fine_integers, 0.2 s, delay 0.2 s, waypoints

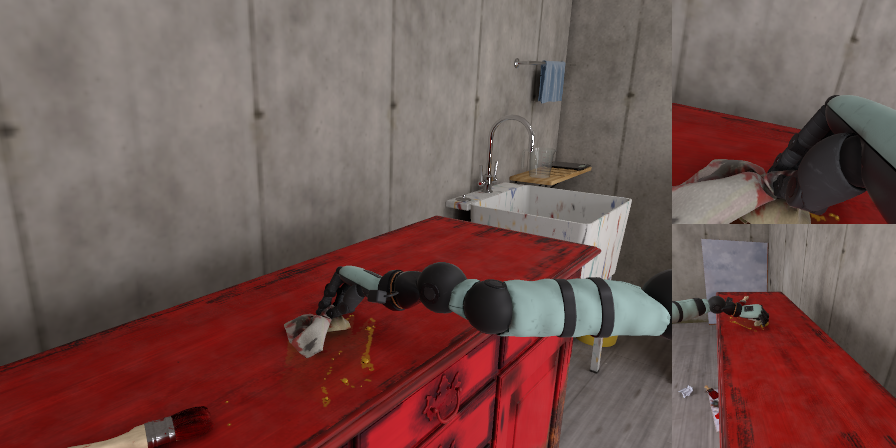R 665 334 968, 58 28 -77, 81 -29 50, 0, tips 13 40 125, 21 51 126, 5 53 127, -10 42 119, -28 48 109. Base. Camera 85 899 1360, 67 -69 -27, -72 -69 -1
66523,33356,96821,21971,17666,9938,0,1283,3959,12459,2070,5066,12574,500,5294,12659,-1032,4171,11898,-2833,4834,10914,0,0,0

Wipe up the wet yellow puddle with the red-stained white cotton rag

66453,31565,96441,22075,17593,9805,0,2143,8435,9676,1870,2472,11167,500,3774,11768,-1051,4281,11930,-2873,4806,10879,0,-23,-1
